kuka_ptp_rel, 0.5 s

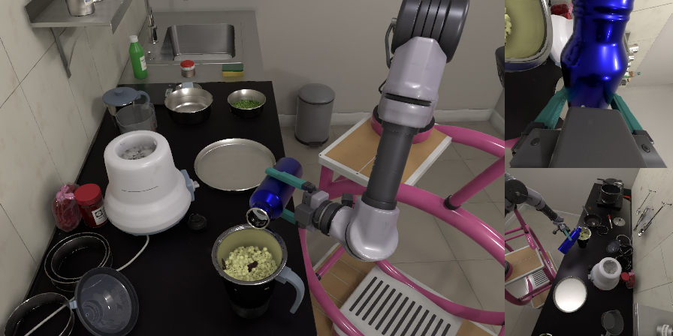R joints -108 50 1 103 -109 113 42, 286 451 223, 99 1 -10, 10 -25 96, 70. Camera -117 950 831, 51 -56 -65, -74 -67 0

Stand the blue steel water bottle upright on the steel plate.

PTP_REL {A1 -1.17, A2 -0.21, A3 -1.66, A4 -0.03, A5 -0.18, A6 0.86, A7 -5.17}
GRIP(60.0)
